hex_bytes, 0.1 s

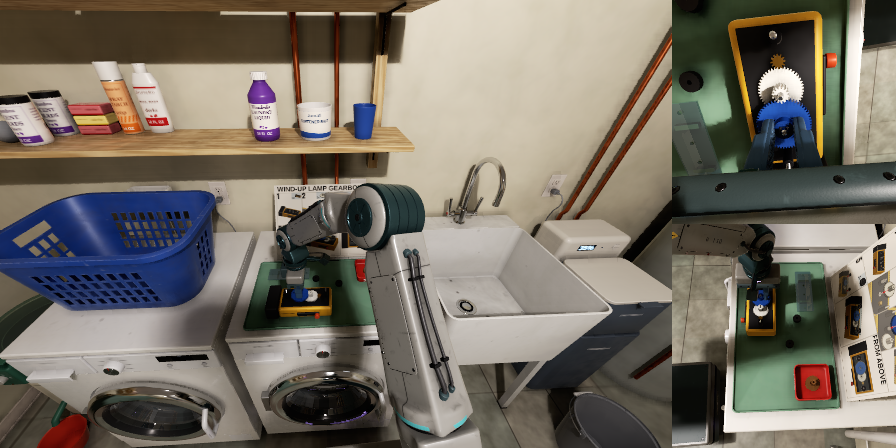R -117 637 541, 0 100 0, 2 0 -100, 18. Base. Camera 715, 0 57 82, 100 0 0

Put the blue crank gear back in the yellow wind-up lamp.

8017FF7F9800800800782800800800
